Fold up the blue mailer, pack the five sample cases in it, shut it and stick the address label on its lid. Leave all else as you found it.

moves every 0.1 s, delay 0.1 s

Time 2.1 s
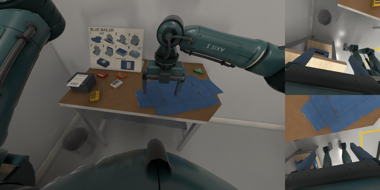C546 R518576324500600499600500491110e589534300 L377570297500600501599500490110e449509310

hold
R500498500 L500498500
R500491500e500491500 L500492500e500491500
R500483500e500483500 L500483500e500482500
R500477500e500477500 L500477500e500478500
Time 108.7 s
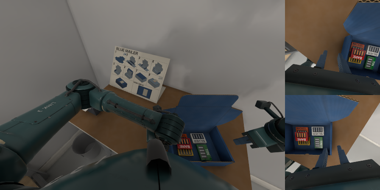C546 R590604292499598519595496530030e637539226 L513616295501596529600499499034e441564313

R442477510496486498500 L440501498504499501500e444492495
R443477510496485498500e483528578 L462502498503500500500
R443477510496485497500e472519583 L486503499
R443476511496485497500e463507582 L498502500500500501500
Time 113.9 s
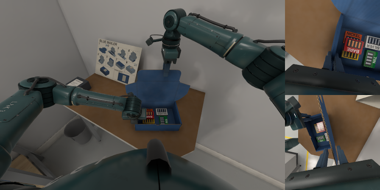C546 R528579359500600499500501600019e577536304 L493631329500594534600500500009e419560309

R500503500
hold
hold
hold
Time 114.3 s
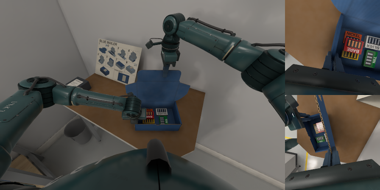C546 R528580359500600499500501600002e578536304 L493631329500594534600500500009e419560309

hold
hold
hold
R501501501
R501501502
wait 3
R501502498512501499500
R501502495523501499500e537499488
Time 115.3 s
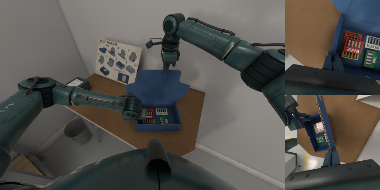C546 R528580360500600501500499600002e581536303 L493631329500594534600500500009e419560309

R502503492529501499500
R502504493531501499500
R502505494532501499500
R501506494532501499500
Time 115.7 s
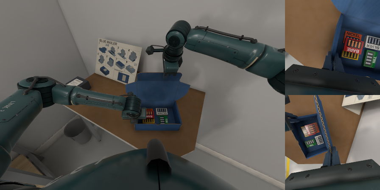C546 R528580356500588548500452588002e596537297 L493630329500594534600500499009e419560309

R501507495532501499500
R501508496532501499500
R501509497532501499500
R501509497531501499500
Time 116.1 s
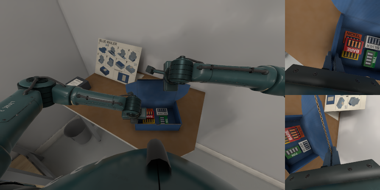C546 R528582354500559580500420559002e602544294 L493630329501594534600500499009e419560309

R501510498531501500500
R501510500531501500500e493528499
R501510501531501500500
R501510501530501500500
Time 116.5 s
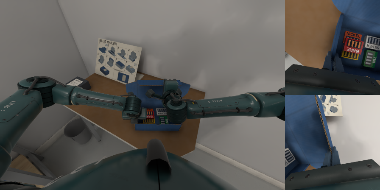C546 R528586353500515599500401515002e599557293 L493630329501594534600500499009e419560309

R501510502531501500500
R501510503531501500500e477527502
R501507502521501500500
R501503501508501500500
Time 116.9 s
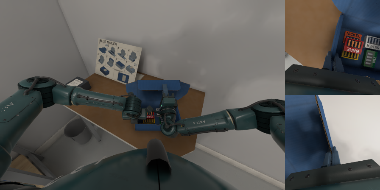C546 R528590353499469595500405469002e592568293 L493631329501594534600500499009e419560309

hold
hold
R501501501500501501524
hold
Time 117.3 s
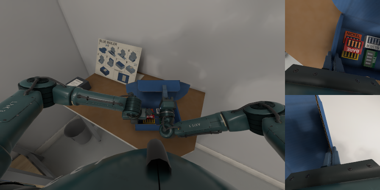C546 R528590353499467594500406467004e592569293 L493631329501594534600500499009e419560309

R500501500
hold
R500500499
R508502485e512508490
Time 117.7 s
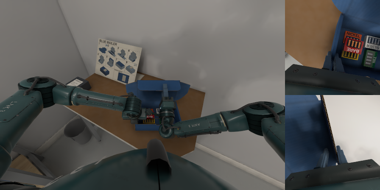C546 R528590353500467594500406467026e591569293 L493631329501594534600500499009e419560309

R519504465500500500504e528517475
R527505464492500500500e538509470
R529504479482500500500 L499503499500499501525
R528502493473500500500 L499502499
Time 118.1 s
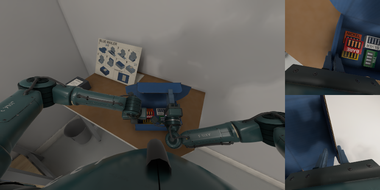C546 R536592341500475597500403475030e605571283 L493630329501594534600500499009e419560309

R529502500468500500500 L500499500
R530502501466500501500e535461479 L499481501
R531502500466500501500e531456479 L498460501
R528501500466500501500 L496457504499506500496
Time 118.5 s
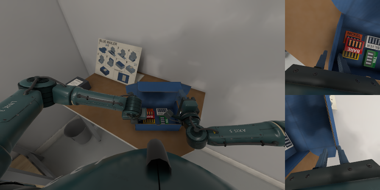C546 R548593341500522598500402522030e621555274 L493626329500594534600500500034e418556310

R523500501467499501500 L496467506497515501500
R518498505469499502500 L494475509495521501500
R514496510470498503500 L493476511495525501500
R511494513471497505500 L491474512494526502500
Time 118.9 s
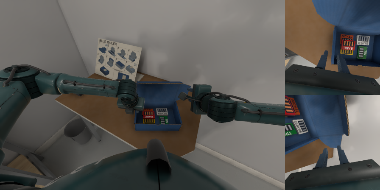C546 R558592343499564577500423564030e626540269 L490611332506596529597501477030e411548308

R509491515470497505500e493482510 L490473513494527502500
R507490515469497505500e487488519 L490472514494529501500e492489496
R505491514468496507500 L489471515494530502500e492483497
R505492514468496508500 L489470514494531502500
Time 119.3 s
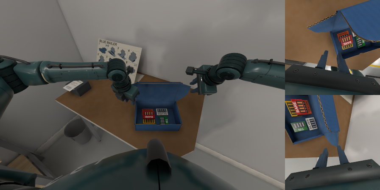C546 R562587350491590542501458591030e621533276 L486599338513598516579499439030e406540306

R505493517472497510500 L491474512494528501500
R506497520478498513500 L493482508495525502500
R507498521483498514500 L493485510497523501500
R505500513490499509500 L492485521500525497500
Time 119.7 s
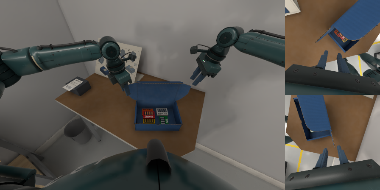C546 R565585357474597505501496600030e609534288 L482589342515599503549496413030e407536306

R502502505496500503500 L491486533503528492500
L491489538505529489500
L493494535505527489500
L497499522504517493500
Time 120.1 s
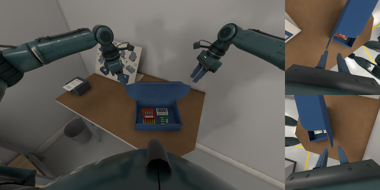C546 R565585360469595498500502600030e607535290 L479583356527596499510496401030e408539307

L499501508502507497500
L500501500
hold
hold
